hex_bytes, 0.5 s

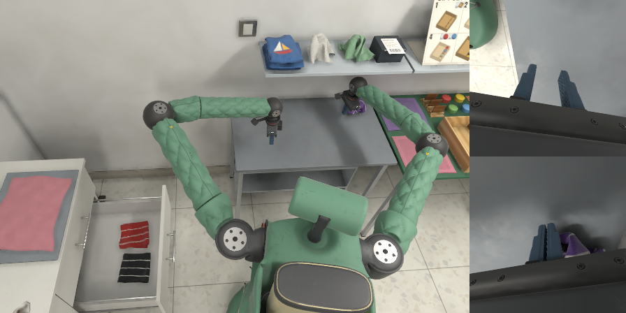R 653 1350 1364, -3 100 9, -32 -9 94, 2. L 219 1267 1087, 9 100 -1, 11 0 99, 36. Base. Camera 2120, 2 79 61, 100 -3 0

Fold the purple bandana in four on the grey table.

9977026B06809E2876F7F7FE7FC7FD800800800AC8800800800
